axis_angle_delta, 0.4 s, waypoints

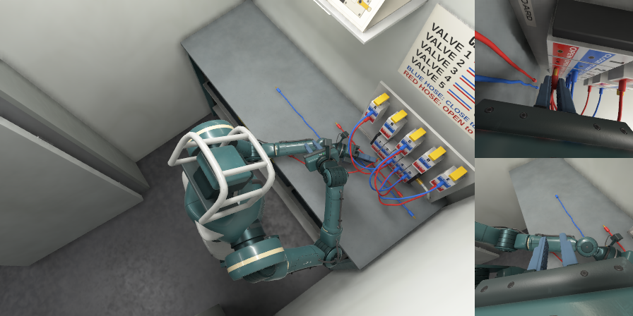R 388 103 248, 2 81 -59, 100 -2 1, 21. L 632 0 76, 76 -64 -9, 3 -10 99, 11. Base. Camera 104 -274 1393, 1 36 -93, 93 -34 -12

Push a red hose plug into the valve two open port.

right position: 0.0 0.0 0.0
left position: 0.5 0.3 0.0; gripper: 0.0
base: 0.0 0.0 0.0
